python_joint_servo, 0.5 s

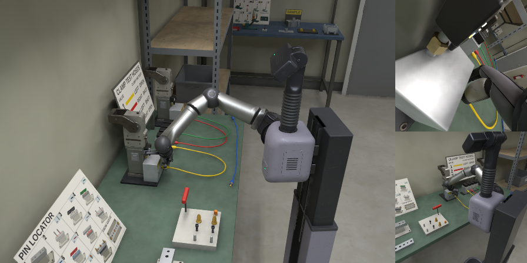R joints 114 28 40 84 96 87 -32, 523 -233 900, 1 0 -100, -21 -98 0, 10, tips 11 29 104, 17 51 105, 5 51 106, -8 36 47. Torso joints 768. Base. Camera 467 1251 1893, -5 -88 -48, -100 6 1
arm.servo_j([1.982, 0.484, 0.702, 1.470, 1.678, 1.520, -0.562])
arm.gripper.move(0.010)
arm.move_thumb(0.011, 0.029, 0.104)
arm.move_index(0.017, 0.051, 0.105)
arm.move_middle(0.005, 0.051, 0.106)
arm.move_ring(-0.008, 0.036, 0.047)
torso.move(0.768)
base.move(0.000, 0.000, 0.000)

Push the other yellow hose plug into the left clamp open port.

arm.servo_j([1.983, 0.487, 0.700, 1.473, 1.678, 1.522, -0.561])
arm.gripper.move(0.025)
arm.move_thumb(0.012, 0.020, 0.104)
arm.move_index(0.017, 0.058, 0.105)
arm.move_middle(0.005, 0.057, 0.106)
arm.move_ring(-0.008, 0.035, 0.050)
